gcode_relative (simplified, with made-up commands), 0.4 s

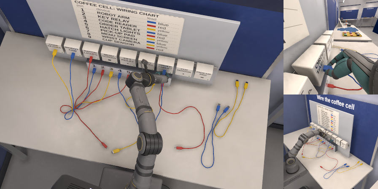R 649 -9 191, 72 -6 -69, -17 -98 -9, 2, tips 10 30 104, 13 50 105, 6 38 53. Base. Camera -86 -53 1755, 36 8 -93, 20 -98 0

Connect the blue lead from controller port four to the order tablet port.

G91 G1 X-6.7 Y-0.4 Z-0.7 A-0.1 B0.1 C0.3 S5.8
M100 (thumb) -5.6 -22.3 8.0
M100 (index) -4.1 24.0 9.4
